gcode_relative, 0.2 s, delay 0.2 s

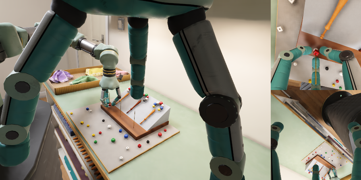R 330 -170 360, 0 0 -100, -57 82 0, 142, tips 0 -82 147, 71 41 147, -71 41 147. L 403 419 55, 0 0 -100, 95 -32 0, 21, tips 0 18 147, 16 -9 146, -16 -9 146. Base. Camera 299 -282 448, 29 87 -41, 95 -29 7

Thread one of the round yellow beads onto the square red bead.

T2 G91 G1 X0.3 Y0.0 Z11.3 A0.0 B0.0 C0.0 S20.9
